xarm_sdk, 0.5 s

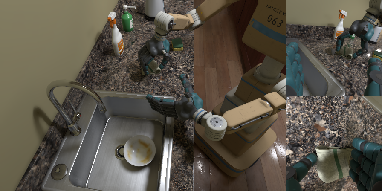R 500 -412 924, 23 -8 -97, 92 -31 25, 81, tips 0 -55 180, 43 52 184, 14 52 184, -14 52 184, -43 52 184. L 593 -167 990, 0 -99 -11, -97 -2 23, 156, tips 0 97 180, 43 -93 183, 14 -93 183, -14 -93 183, -43 -93 183. Camera 974 258 1650, -32 -56 -77, -81 58 -8
right.set_servo_cartesian([499.8, -411.8, 924.4, 165.6, 0.3, 71.4])
right.set_gripper_position(443)
right.move_thumb(0.0, -55.5, 180.3)
right.move_index(42.7, 51.8, 183.5)
right.move_middle(14.2, 51.8, 183.5)
right.move_ring(-14.2, 51.8, 183.5)
right.move_little(-42.7, 51.8, 183.5)
left.set_servo_cartesian([593.3, -166.9, 990.5, 115.6, -75.4, -25.1])
left.set_gripper_position(850)
left.move_thumb(0.0, 96.6, 180.2)
left.move_index(42.7, -93.4, 183.4)
left.move_middle(14.2, -93.4, 183.4)
left.move_ring(-14.2, -93.4, 183.4)
left.move_little(-42.7, -93.4, 183.4)

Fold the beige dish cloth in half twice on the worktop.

right.set_servo_cartesian([480.4, -422.1, 923.8, 162.3, 0.2, 69.1])
right.set_gripper_position(280)
right.move_thumb(0.0, -39.1, 179.4)
right.move_index(42.7, 37.9, 183.1)
right.move_middle(14.2, 37.9, 183.1)
right.move_ring(-14.2, 37.9, 183.1)
right.move_little(-42.7, 37.9, 183.1)
left.set_servo_cartesian([593.2, -167.0, 990.5, 115.6, -75.4, -25.1])
